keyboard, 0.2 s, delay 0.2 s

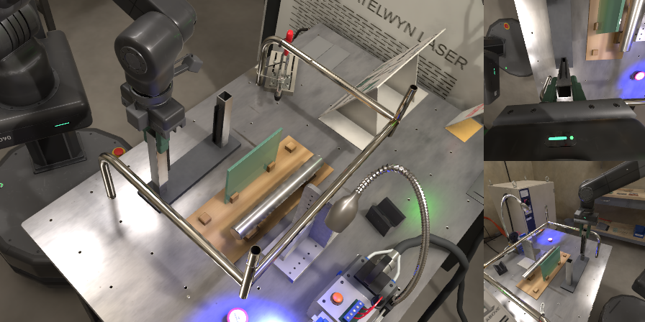R -102 695 547, -1 100 1, 75 2 -66, 25. Camera 888, 7 80 59, 100 -8 0

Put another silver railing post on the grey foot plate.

> f8 x23
